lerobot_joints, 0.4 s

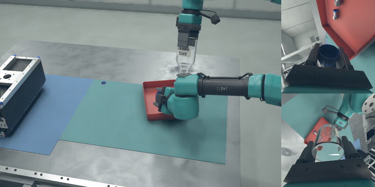R joints -9 54 36 4 84 -145, 810 -173 287, 8 42 -90, 43 80 41, 70. L joints -14 76 35 48 37 -17, 906 -99 93, 49 -77 -41, 18 55 -82, 46. Camera 862 901 881, 9 -79 -61, -100 -9 -4
{"right_j1.pos": -9.3, "right_j2.pos": 53.9, "right_j3.pos": 36.1, "right_j4.pos": 4.1, "right_j5.pos": 84.3, "right_j6.pos": -145.4, "right_grip.pos": 74, "left_j1.pos": -14.1, "left_j2.pos": 75.6, "left_j3.pos": 34.5, "left_j4.pos": 48.4, "left_j5.pos": 36.7, "left_j6.pos": -17.4, "left_grip.pos": 49}

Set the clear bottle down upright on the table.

{"right_j1.pos": -5.2, "right_j2.pos": 49.5, "right_j3.pos": 43.0, "right_j4.pos": 21.3, "right_j5.pos": 81.2, "right_j6.pos": -125.0, "right_grip.pos": 64, "left_j1.pos": -12.3, "left_j2.pos": 72.7, "left_j3.pos": 39.5, "left_j4.pos": 51.6, "left_j5.pos": 33.9, "left_j6.pos": 9.1, "left_grip.pos": 38}
